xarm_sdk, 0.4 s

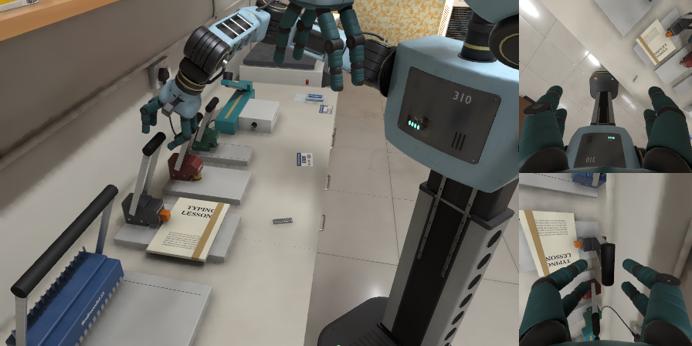R 583 -352 296, 38 -38 -84, 60 -59 53, 46, tips 19 -32 131, 19 31 131, -19 32 131, -19 -32 131. L 445 -20 513, 0 0 -100, 0 -100 0, 112, tips 19 66 131, 19 -66 131, -19 -66 131, -19 66 131. Camera 804 395 690, -45 -70 -56, -84 54 0
right.set_servo_cartesian([582.6, -352.2, 295.5, 147.7, 0.0, 45.3])
right.set_gripper_position(353)
right.move_thumb(18.5, -31.7, 130.8)
right.move_index(18.6, 30.9, 130.7)
right.move_middle(-18.6, 31.5, 131.1)
right.move_ring(-18.6, -31.9, 130.7)
left.set_servo_cartesian([445.1, -19.9, 513.3, -179.9, 0.1, 0.0])
left.set_gripper_position(850)
left.move_thumb(18.6, 66.1, 131.0)
left.move_index(18.6, -66.1, 131.0)
left.move_middle(-18.6, -66.1, 131.0)
left.move_ring(-18.6, 66.1, 131.0)

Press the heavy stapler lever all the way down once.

right.set_servo_cartesian([599.8, -368.7, 253.4, 147.7, 0.1, 45.3])
right.set_gripper_position(357)
right.move_thumb(18.5, -32.4, 131.4)
right.move_index(18.6, 31.2, 130.8)
right.move_middle(-18.6, 31.8, 131.1)
right.move_ring(-18.6, -32.2, 131.0)
